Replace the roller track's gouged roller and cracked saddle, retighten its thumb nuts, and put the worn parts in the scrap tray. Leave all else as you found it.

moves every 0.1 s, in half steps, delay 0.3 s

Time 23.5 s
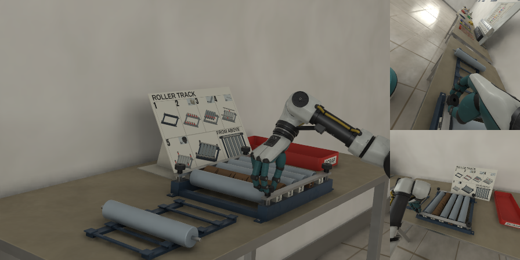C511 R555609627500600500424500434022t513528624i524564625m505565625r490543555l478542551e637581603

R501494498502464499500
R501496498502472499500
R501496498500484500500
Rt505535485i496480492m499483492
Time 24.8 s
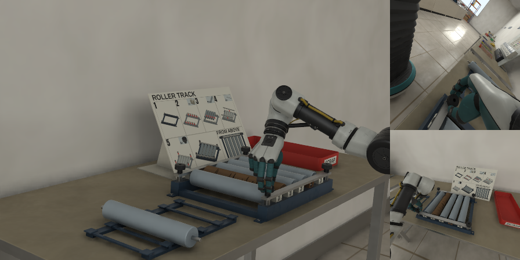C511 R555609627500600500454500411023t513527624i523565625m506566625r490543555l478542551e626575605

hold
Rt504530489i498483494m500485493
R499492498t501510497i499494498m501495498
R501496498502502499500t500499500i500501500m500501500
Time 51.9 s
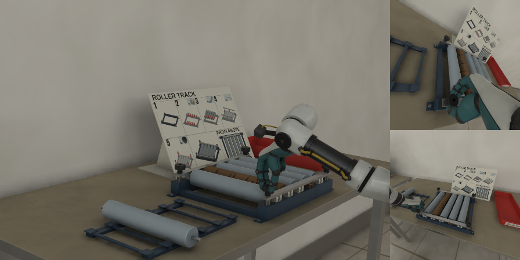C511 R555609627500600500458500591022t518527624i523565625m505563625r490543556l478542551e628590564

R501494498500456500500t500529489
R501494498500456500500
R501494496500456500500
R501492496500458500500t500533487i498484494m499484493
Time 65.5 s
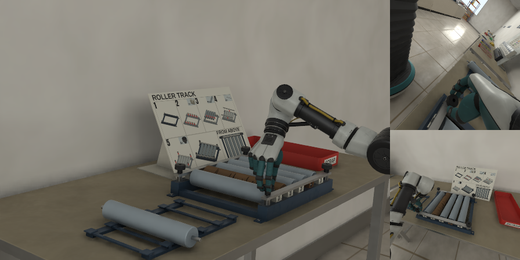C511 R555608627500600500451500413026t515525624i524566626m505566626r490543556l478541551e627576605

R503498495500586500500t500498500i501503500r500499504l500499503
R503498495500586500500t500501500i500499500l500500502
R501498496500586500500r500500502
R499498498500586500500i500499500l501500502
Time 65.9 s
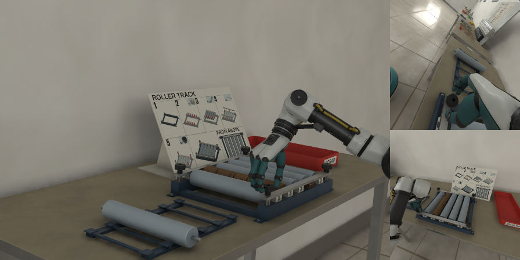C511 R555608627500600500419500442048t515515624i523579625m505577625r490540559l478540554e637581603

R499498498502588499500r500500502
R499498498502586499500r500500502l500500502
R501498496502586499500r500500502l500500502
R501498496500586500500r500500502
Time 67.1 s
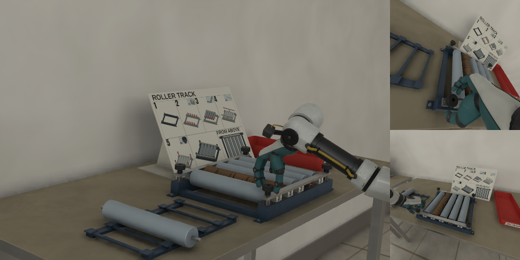C511 R555608627499600500454500589047t515515624i524578625m506578625r490540566l479539559e629590565

R499498498501586498500
R501496498502572499500
R501496498500552500500
R501496498500528500500
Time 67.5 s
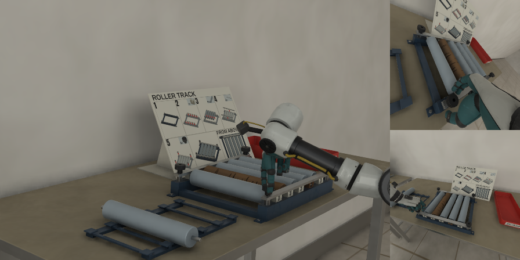C511 R555609627500600500509500600047t515515624i524578625m506578625r490540566l479539559e618585563

hold
R501496498500502500500
hold
hold
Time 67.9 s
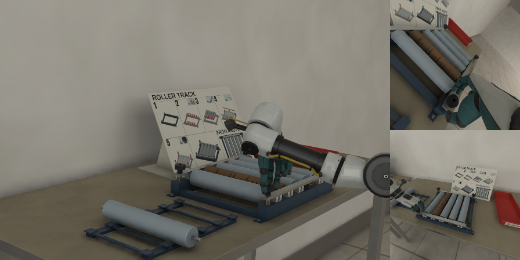C511 R555609627500600500545500589047t515515624i524578625m506578625r490540566l479539559e611581566

Rt500505500i500495500m501495500
hold
Rm500495500
Rt500504500i500496500m500495500
Ri500496500m500495500
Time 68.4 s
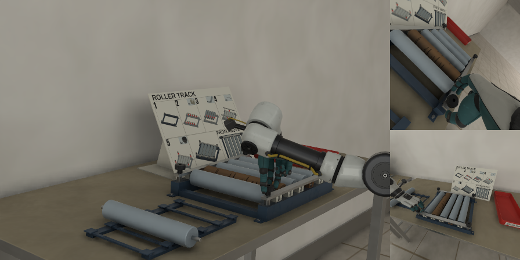C511 R555609627500600500546500589045t515516624i524577625m506577625r490540566l479539559e611580566

Rt500503500i500496500m500495500
Rt500503500i500496500m500495500
Rt500504500i500496500m500495500
Rt500504500i500496500m500495500
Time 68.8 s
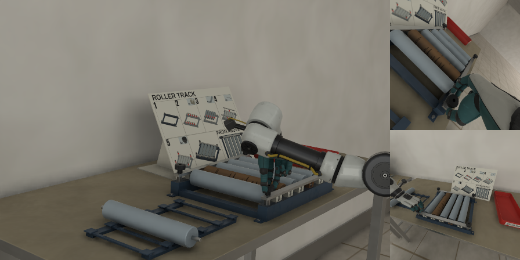C511 R555609627500600500546500589033t515522624i524571625m506570625r490540566l479539559e611580566

Rt500499500i500496500m500500499
Rt500501500i500501500m500498499
Rt501516496i499494498m499491496r500500499l500500499
Rt503531490i498487496m499484494r500500497l500500497
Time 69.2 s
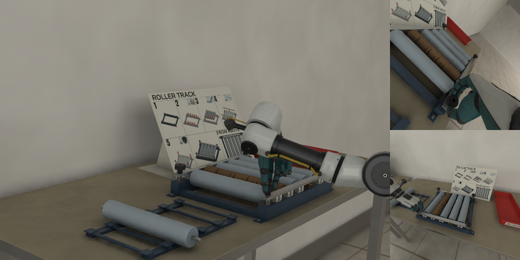C511 R555608627500600500546500589027t515523624i524566625m506566626r490540566l479539559e611580566

Rt504536486i498483494m499482492l501500497
Rt503531488i498486495m500484493r500500497
Rt503528490i498487496m500485494r500500497l501501498
R501496498500492500500l500500498
R501496498500484500500r500500497l500500498
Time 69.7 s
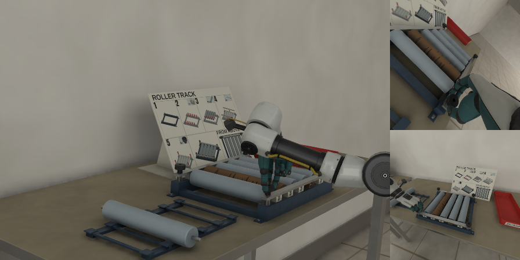C511 R555609627500600500546500589022t515527624i524564625m506564625r490540563l479539556e611580566

R501496498500472500500l500500498
R499496498500462500500r500501497l500501498
R499496498500458500500
R499496498500456500500
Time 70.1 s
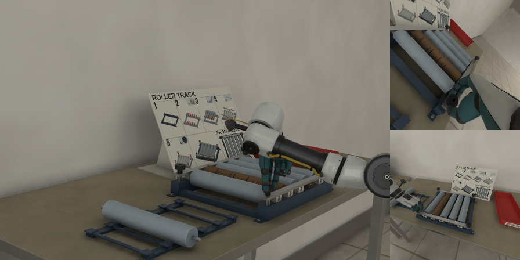C511 R555609627500600500540500591023t516526624i524565625m507564625r490540560l479540554e612581566

R499496498501456502500t501529490r499501498l500501499
R501496498501456502500
R501496498500458500500
R501496498500458500500
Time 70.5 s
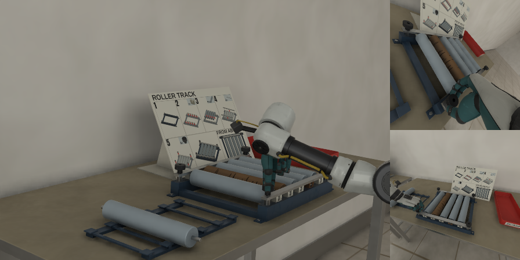C511 R555609627501600500514500599023t516526624i524565625m507564625r490541557l479541552e617584563

R501496498500456500500
R501496498501456502500
R501494498500458500500
R501494498500458500500
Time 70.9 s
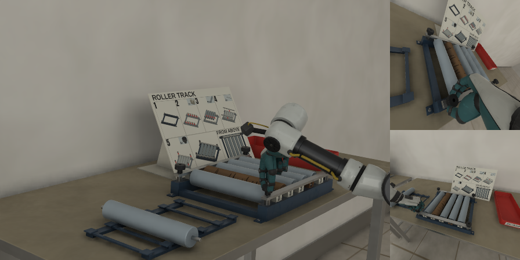C511 R555609627500600500486500599023t515527624i524565625m507564625r490542556l478541551e622587563

R501494498500458500500
R501494498501456502500t502532487i497484494m499483492r500501499l500500499
R501494498501456502500t502528490i497486496m499485494
R501494498500456500500t502532487i497484494m499483492
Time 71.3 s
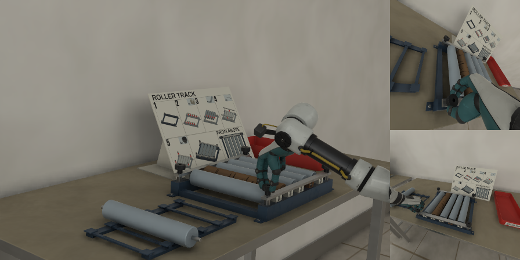C511 R555608627500600500458500591023t516527624i524565625m507565625r490542556l478541551e627589564

R501494498500458500500t503536485i497482494m499481492r500501500
R501494498500458500500t503539482i497480492m499479490
R501494498500458500500
R501494498500456500500
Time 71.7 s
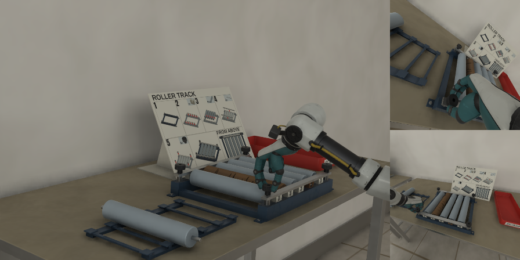C511 R555608627500600500434500575022t516527624i524565625m506564625r490543555l478541551e632591568

R501494498500456500500
R501494498500458500500
R501492498500458500500
R501492498498458501500
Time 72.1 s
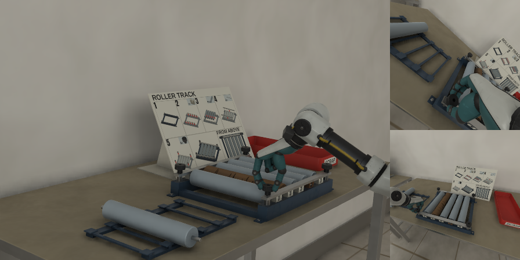C511 R555608627500600500416500554022t516527624i523565625m505564625r490543556l478541551e636592574

R501492498498456501500
R501492498500456500500
R501492498500456500500
R501492498500458500500
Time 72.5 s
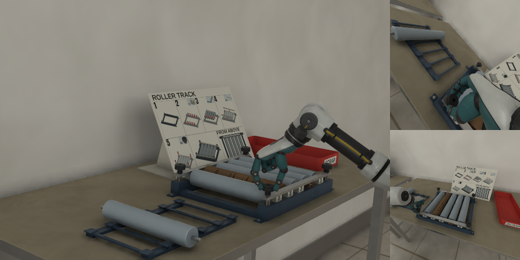C511 R555608627500600500404500528022t516527624i523565625m505564625r490543556l478541551e640591582

R501492498498458501500
R501492498498458501500
R501492498500456500500t502538482
R501492498500458500500
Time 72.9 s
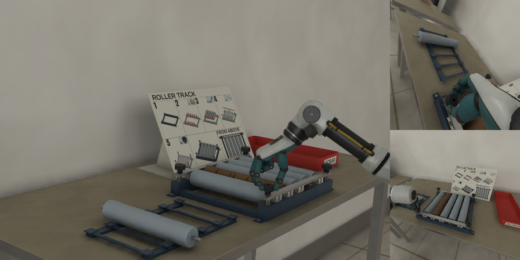C511 R555608627500600500400500500022t516527624i523565625m505564625r490543556l478541551e642589590

R501492498500458500500
R501492498500456500500
R501492498500456500500
R501492498500456500500
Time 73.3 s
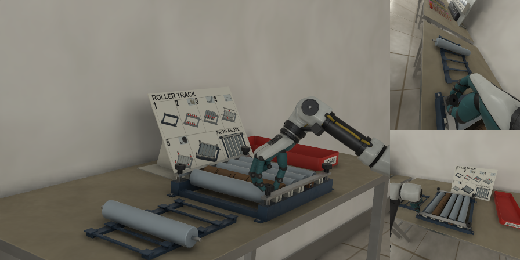C511 R555608627500600500404500472022t515527624i523565625m505564625r490543556l478541551e642586597

R501492498500458500500
R502492499500458500500
R501490498500458500500
R499490498500458500500
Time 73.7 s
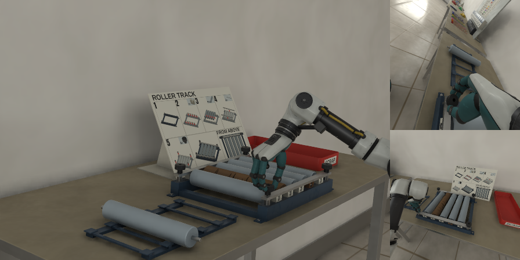C511 R555608627500600500416500445022t515527624i523565625m505564625r490543556l478541551e639582602

R499490498500456500500
R501490498500458500500
R501490498500466500500t501538482i497479492
R501490498500474500500
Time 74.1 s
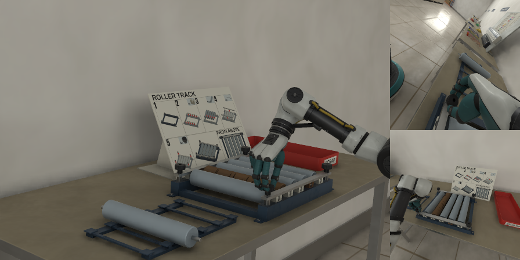C511 R555608627500600500435500424022t515528624i523565625m505564626r490543556l478541551e633579604

hold
R499490498502494499500
hold
hold
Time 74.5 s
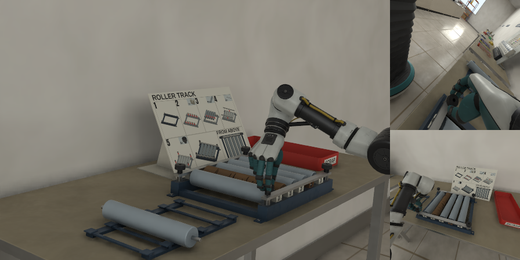C511 R555608627500600499453499412022t514528624i523565625m505565626r490543556l478541551e627575605

hold
R499494498t501520494i499489497m501489496
R499498498500502500500t499500500i500499500m500499500
R501500498500516500500t500498500i500502500m500502500
R501500498500534500500t499497500i499504500m499504500
R502500499500556500500t500491499i499511499m500511499r500499502l500499501
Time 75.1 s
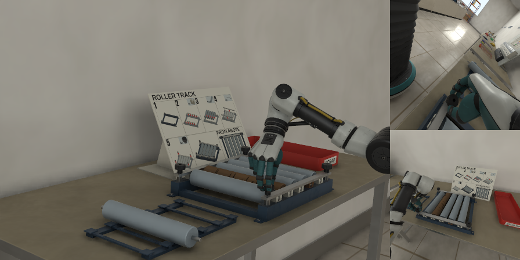C511 R555608627500600500453500411023t514527624i524565625m505565626r490543556l478541551e626575605

R501498498500574500500t501488499i499515499m500513499r500496504l501498505
R503498497500584500500t501492500i500509500m501509499r500499505l500499504
R503498495500588500500t501498501i500502501m501503500r500499503l501498504
R501498496500586500500r500501504l501499504
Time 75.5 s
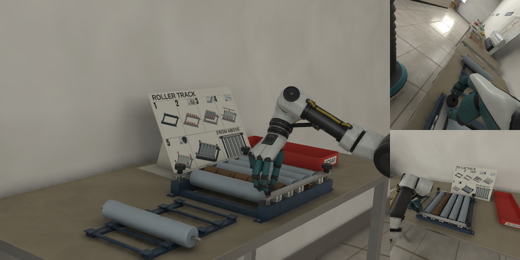C511 R555608627500600500433500426037t514520624i523573625m505573626r490542557l478541551e631578604

R499498496502586499500l501500504
R499498496502586499500r500501503
R501498496502586499500r500500502l500500502
R501498498500586500500
